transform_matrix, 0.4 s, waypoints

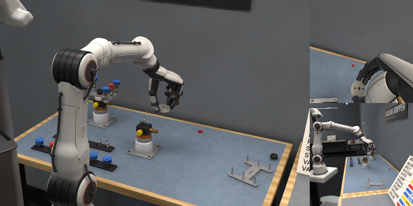R 612 218 203, 1 0 -100, 100 -6 1, 42, tips 22 33 177, 33 97 178, 9 97 178, -15 61 80, -31 59 72. Camera -455 -955 917, 60 69 -41, 76 -65 1
matrix: 0.057 0.998 0.013 0.612 0.998 -0.057 0.003 0.218 0.003 0.013 -1.000 0.203; gripper: 0.042; thumb: 0.022 0.033 0.177; index: 0.033 0.097 0.178; middle: 0.009 0.097 0.178; ring: -0.015 0.061 0.080; little: -0.031 0.059 0.072

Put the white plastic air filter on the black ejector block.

matrix: 0.057 0.998 -0.001 0.560 0.998 -0.057 0.004 0.252 0.003 -0.001 -1.000 0.188; gripper: 0.028; thumb: 0.023 0.045 0.175; index: 0.033 0.091 0.177; middle: 0.009 0.091 0.176; little: -0.030 0.059 0.072
